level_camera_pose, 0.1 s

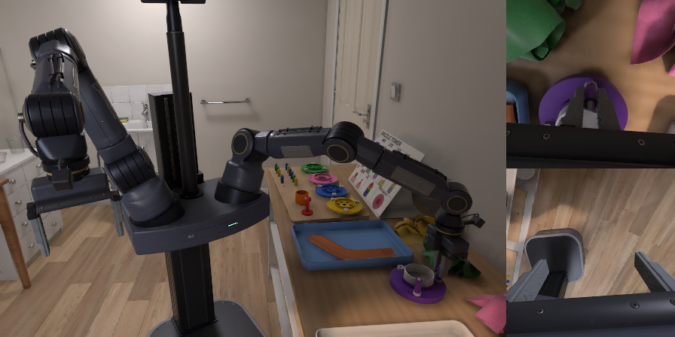R -313 311 517, 0 100 0, -87 0 -50, 110. L 508 595 772, 0 100 0, 10 0 -100, 14. Base. Camera 1410, -1 34 94, 100 3 0
R422578379500600500413500450110 L627649443500600500510500400014 B500500500

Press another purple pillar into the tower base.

L627650443500600500510500400028
